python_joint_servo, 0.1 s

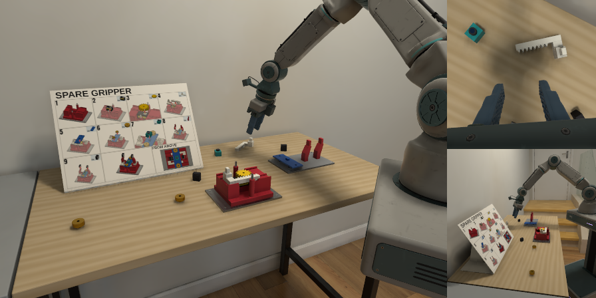R joints 52 47 29 95 -34 26 -2, 595 -314 104, 32 -9 -94, -9 -99 6, 44. Torso joints 552. Base. Camera 172 670 415, 46 -82 -34, -87 -49 1
arm.servo_j([0.912, 0.821, 0.499, 1.663, -0.586, 0.450, -0.041])
arm.gripper.move(0.044)
torso.move(0.552)
base.move(0.000, 0.000, 0.000)

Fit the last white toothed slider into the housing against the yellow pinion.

arm.servo_j([1.044, 0.995, 0.636, 1.447, -0.560, 0.575, -0.307])
